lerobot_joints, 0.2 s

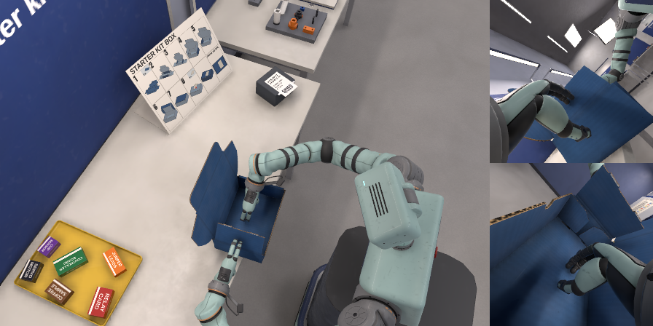R joints 63 35 -34 96 106 -94 -4, 525 -37 816, 1 4 -100, 6 100 4, 25, tips 13 21 104, 18 58 105, 3 58 106. L joints 66 74 -70 99 0 57 43, 502 129 887, 7 -83 -55, -5 55 -83, 59, tips 13 -3 104, 18 -74 106, 3 -75 105. Torso joints 143. Base. Camera 321 509 2137, 19 -47 -86, -92 -38 0
{"right_j1.pos": 62.6, "right_j2.pos": 35.0, "right_j3.pos": -33.7, "right_j4.pos": 96.3, "right_j5.pos": 106.0, "right_j6.pos": -93.7, "right_j7.pos": -3.7, "right_grip.pos": 30, "right_thumb_x.pos": 12.6, "right_thumb_y.pos": 20.7, "right_thumb_z.pos": 104.4, "right_index_x.pos": 17.5, "right_index_y.pos": 57.8, "right_index_z.pos": 105.1, "right_middle_x.pos": 3.2, "right_middle_y.pos": 57.8, "right_middle_z.pos": 105.7, "left_j1.pos": 66.2, "left_j2.pos": 74.2, "left_j3.pos": -69.9, "left_j4.pos": 99.3, "left_j5.pos": -0.3, "left_j6.pos": 57.4, "left_j7.pos": 43.1, "left_grip.pos": 73, "left_thumb_x.pos": 12.7, "left_thumb_y.pos": -3.0, "left_thumb_z.pos": 104.2, "left_index_x.pos": 17.8, "left_index_y.pos": -73.8, "left_index_z.pos": 105.7, "left_middle_x.pos": 3.0, "left_middle_y.pos": -74.9, "left_middle_z.pos": 105.4, "t1.pos": 142.6, "forward.pos": 0.0, "left.pos": 0.0, "turn_left.pos": 0.0}

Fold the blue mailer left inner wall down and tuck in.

{"right_j1.pos": 61.9, "right_j2.pos": 34.7, "right_j3.pos": -33.4, "right_j4.pos": 96.0, "right_j5.pos": 105.6, "right_j6.pos": -93.1, "right_j7.pos": -4.7, "right_grip.pos": 27, "right_thumb_x.pos": 12.8, "right_thumb_y.pos": 23.0, "right_thumb_z.pos": 104.2, "right_index_x.pos": 17.7, "right_index_y.pos": 57.5, "right_index_z.pos": 104.9, "right_middle_x.pos": 3.2, "right_middle_y.pos": 57.8, "right_middle_z.pos": 105.7, "left_j1.pos": 68.0, "left_j2.pos": 73.0, "left_j3.pos": -70.7, "left_j4.pos": 100.4, "left_j5.pos": -0.2, "left_j6.pos": 53.4, "left_j7.pos": 45.4, "left_grip.pos": 75, "left_thumb_x.pos": 12.4, "left_thumb_y.pos": -2.5, "left_thumb_z.pos": 104.5, "left_index_x.pos": 18.6, "left_index_y.pos": -76.7, "left_index_z.pos": 104.8, "left_middle_x.pos": 3.6, "left_middle_y.pos": -75.3, "left_middle_z.pos": 105.4, "t1.pos": 142.1, "forward.pos": 0.0, "left.pos": 0.0, "turn_left.pos": 0.0}
